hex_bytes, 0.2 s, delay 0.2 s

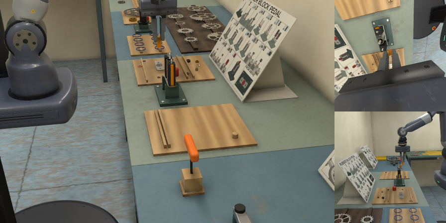R -34 406 1255, 0 100 -1, -97 0 -26, 11. Base. Camera 1456, -1 47 88, 100 2 0

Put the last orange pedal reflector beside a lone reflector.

7DE7728617FE7F8847E9E800800800
